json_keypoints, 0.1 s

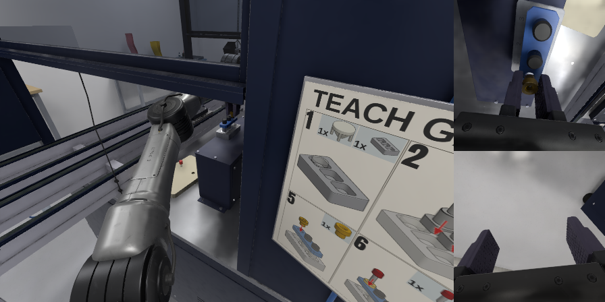R 221 -130 629, 0 0 -100, 0 100 0, 94. L 259 843 1073, 0 0 -100, -81 58 0, 21. Base. Head 85 33. Camera 168 89 1378, 7 84 -54, 100 -9 0
{"right": {"points": [221.1, -129.8, 748.6, 221.1, -186.8, 628.6, 221.2, -72.8, 628.7]}, "left": {"points": [258.5, 843.4, 1192.6, 242.0, 855.1, 1072.6, 275.1, 831.5, 1072.6]}, "base": [0.0, 0.0, 0.000], "head": [1.483, 0.575]}

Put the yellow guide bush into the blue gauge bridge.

{"right": {"points": [221.3, -129.6, 748.7, 221.3, -186.6, 628.7, 221.4, -72.6, 628.7]}, "left": {"points": [258.7, 843.3, 1191.2, 250.5, 849.1, 1071.2, 266.8, 837.5, 1071.2]}}
